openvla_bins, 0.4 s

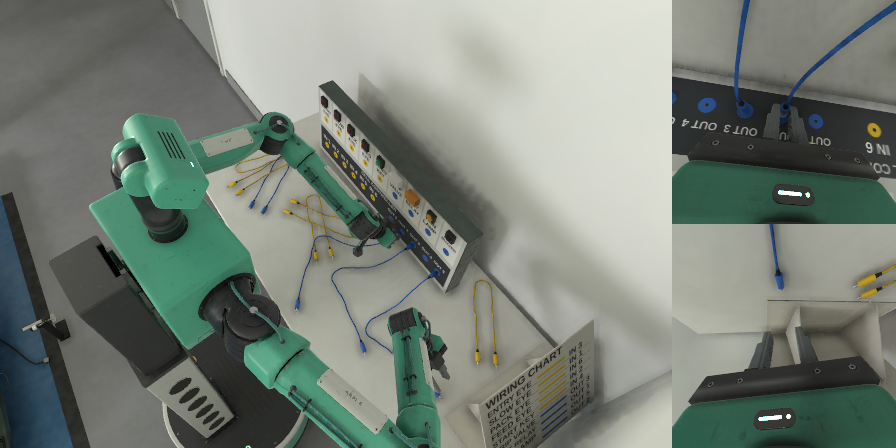R 271 408 1191, 48 78 39, 65 -62 44, 33. L 192 34 1506, 54 15 83, -53 -70 48, 12. Base. Camera 2127, 0 -57 -82

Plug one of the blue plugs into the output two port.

128 128 128 128 128 128 78 130 127 129 128 128 128 0 128 128 128
